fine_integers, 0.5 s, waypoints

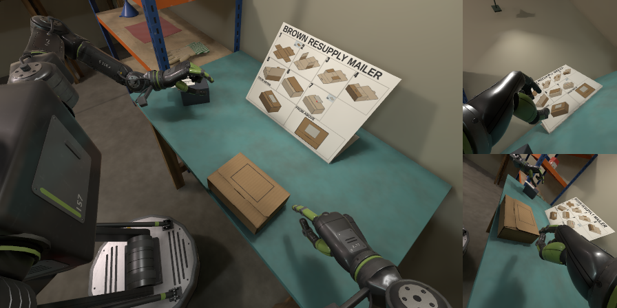R 554 -205 93, 0 30 -95, 0 95 30, 0, tips 33 78 94, 29 110 122, 6 40 64, -10 38 59, -22 38 54. L 427 309 149, 85 -21 -48, -47 11 -87, 24, tips 15 -20 124, 15 -74 125, 6 -44 74, -10 -40 66, -21 -39 59. Base. Camera 327 -290 591, 19 56 -80, 96 -28 3
55365,-20521,9293,-45,30988,4828,0,3253,7789,9411,2880,10982,12162,559,4023,6384,-968,3789,5874,-2225,3765,5416,42655,30923,14860,-14015,17912,-10585,2443,1547,-1969,12381,1477,-7434,12513,637,-4389,7435,-958,-4012,6596,-2132,-3891,5942,0,0,0

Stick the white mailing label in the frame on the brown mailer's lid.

55021,-20131,9648,-63,30958,4755,0,3226,7814,9478,2876,11003,12154,546,3952,6445,-972,3808,5881,-2205,3783,5436,42225,31375,14886,-14007,17848,-10690,2464,1555,-1977,12382,1464,-7443,12507,634,-4419,7437,-958,-4022,6522,-2089,-3903,5898,-7336,5105,1727
